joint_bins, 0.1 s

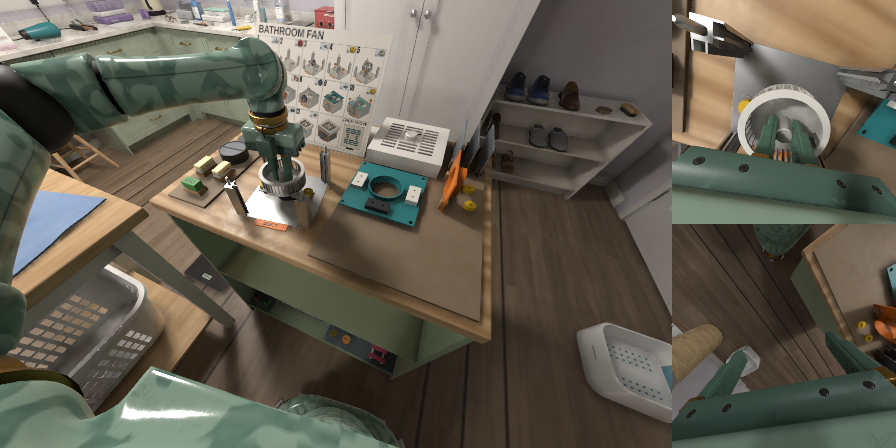R joints 150 68 -107 108 -120 141 -163, 419 -359 1114, 0 0 -100, 50 87 0, 110. L joints 112 43 -99 91 130 -105 80, 561 242 928, 0 0 -100, 0 -100 0, 19. Torso joints 235. Base. Head 14 51. Camera 186 19 1263, 61 16 -78, 25 -97 0

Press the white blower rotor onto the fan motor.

128 128 128 128 128 128 128 255 127 128 128 128 128 128 128 0 128 128 128 128 128 128
